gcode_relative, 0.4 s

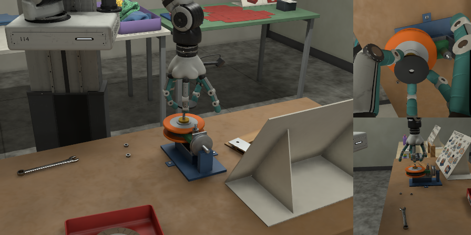R 333 444 157, 0 1 -100, 74 -67 0, 51, tips 0 -35 146, 89 -29 145, 20 26 147, -20 26 146, -89 -29 145. Camera 1439 381 664, -89 3 -45, 3 100 1

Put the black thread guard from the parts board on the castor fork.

G91 G1 X0.4 Y-7.8 Z-17.0 A-0.1 B0.0 C0.3 S36.0
